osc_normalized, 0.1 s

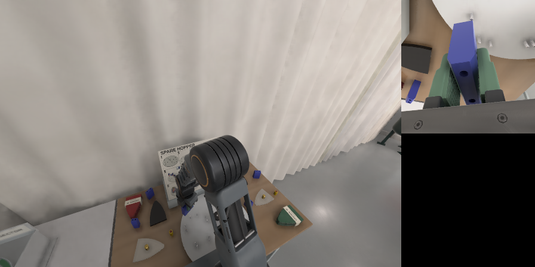R 394 47 978, 0 0 -100, -88 -48 0, 22. Base. Camera 23 132 1643, 78 -33 -54, -39 -92 0

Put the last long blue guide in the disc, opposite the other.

[-0.007, -0.036, -0.016, 0.000, 0.001, -0.083, 0.75, 0.000, 0.000, 0.000]
